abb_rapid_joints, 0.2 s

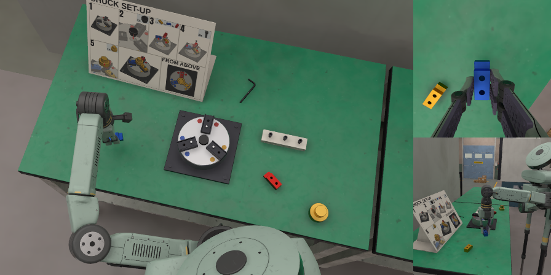R joints -84 112 81 94 68 96 76, 649 280 931, 0 0 -100, -100 -2 0, 23. Torso joints 568. Base. Camera 124 72 2256, 34 -7 -94, -16 -99 1
MoveAbsJ [-84.3,111.7,81.5,94.2,67.6,96.1,76.0], vmax, fine, tool0;
g_MoveTo 23.5;
Set_torso [567.6];
Set_base [0.0,0.0,0.0];

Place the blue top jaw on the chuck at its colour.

MoveAbsJ [-84.5,113.3,80.2,97.2,65.5,96.1,72.0], vmax, fine, tool0;
g_MoveTo 0.0;
Set_base [-0.2,0.0,0.0];
